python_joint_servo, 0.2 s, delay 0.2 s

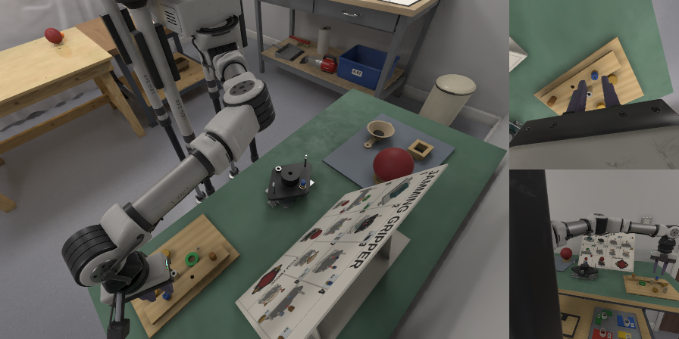R joints 21 100 100 66 77 86 -65, 626 -513 76, 1 1 -100, -35 -94 -1, 28. Torso joints 624. Base. Camera 887 -409 618, -51 38 -77, 67 73 -9
arm.servo_j([0.367, 1.749, 1.750, 1.147, 1.345, 1.494, -1.133])
arm.gripper.move(0.028)
torso.move(0.624)
base.move(0.000, 0.000, 0.000)

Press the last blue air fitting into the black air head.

arm.servo_j([0.368, 1.719, 1.769, 1.148, 1.365, 1.463, -1.135])
